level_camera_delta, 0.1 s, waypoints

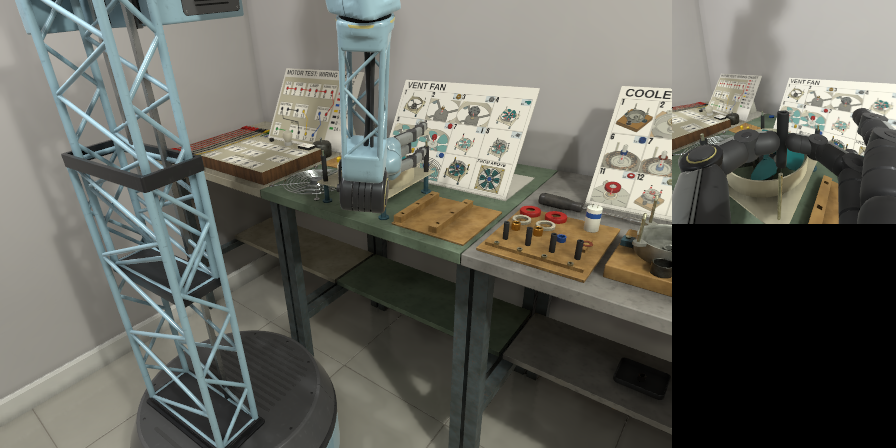R 85 317 1059, 21 -4 98, 98 1 -21, 6, tips 0 -17 158, 30 94 176, 0 12 160, -30 94 176. Camera 1322, -4 45 89, 100 8 0

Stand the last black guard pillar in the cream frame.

R500509499501499501494t500505498i500500500m500488493r500501500
